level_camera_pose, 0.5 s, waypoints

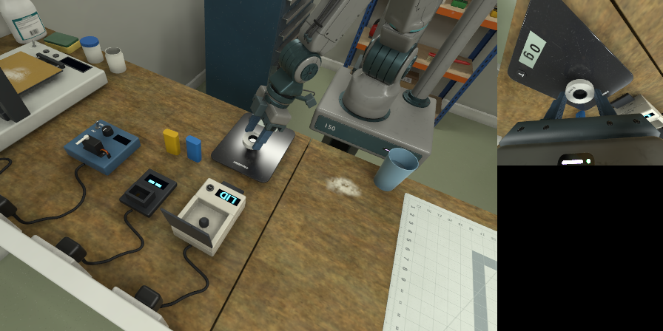R 66 513 515, -33 94 -10, 30 1 -95, 53. Camera 573, 8 77 63, 99 -10 0
R517628379467594490530501405053

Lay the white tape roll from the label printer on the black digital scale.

R517631378467594490530501405048
